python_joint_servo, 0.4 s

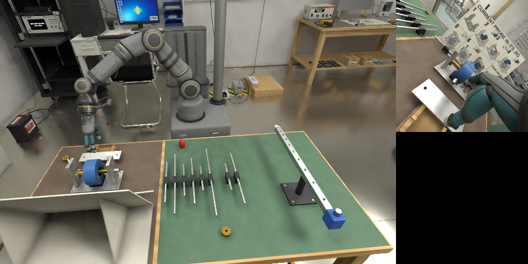R joints 84 26 20 96 35 49 -89, 321 -383 92, 0 0 -100, 100 0 0, 67, tips 12 -1 105, 18 80 106, 3 79 106. Torso joints 488. Base. Camera 1023 -28 637, -80 5 -60, 8 100 -2
arm.servo_j([1.474, 0.457, 0.341, 1.678, 0.606, 0.860, -1.550])
arm.gripper.move(0.067)
arm.move_thumb(0.012, -0.001, 0.105)
arm.move_index(0.018, 0.080, 0.106)
arm.move_middle(0.003, 0.079, 0.106)
torso.move(0.488)
base.move(0.000, 0.000, 0.000)

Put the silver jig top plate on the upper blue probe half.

arm.servo_j([1.480, 0.548, 0.351, 1.719, 0.636, 0.752, -1.640])
arm.gripper.move(0.062)
arm.move_thumb(0.013, 0.000, 0.105)
arm.move_middle(0.003, 0.078, 0.105)
